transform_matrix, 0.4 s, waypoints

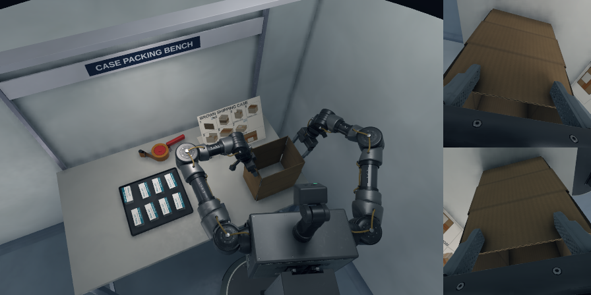R 617 -182 267, -11 32 -94, -95 -32 0, 96. L 521 90 266, 11 -32 -94, 95 32 0, 96. Base. Camera -265 320 1649, 55 -5 -83, -6 -100 2
right matrix: 0.298 -0.949 -0.105 0.617 -0.893 -0.316 0.322 -0.182 -0.339 -0.002 -0.941 0.267; gripper: 0.096
left matrix: -0.301 0.948 0.107 0.521 0.891 0.319 -0.322 0.090 -0.340 -0.002 -0.941 0.266; gripper: 0.096
base: 0.000 0.000 0.000

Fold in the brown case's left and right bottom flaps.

right matrix: 0.302 -0.947 -0.108 0.603 -0.890 -0.320 0.325 -0.143 -0.342 -0.002 -0.940 0.258
left matrix: -0.301 0.948 0.109 0.534 0.891 0.320 -0.324 0.046 -0.341 0.000 -0.940 0.257
